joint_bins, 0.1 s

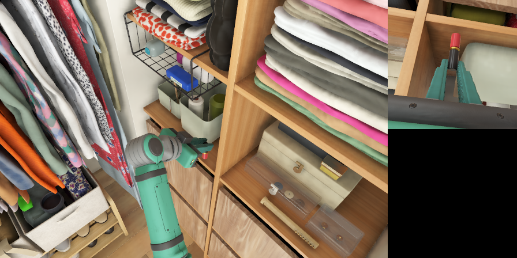R joints 52 63 -70 127 -149 92 -129, 717 1 82, 80 0 -60, -1 100 0, 18. Camera 312 -372 797, 45 48 -76, 74 -67 1

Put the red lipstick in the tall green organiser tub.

126 131 131 131 127 129 130 25
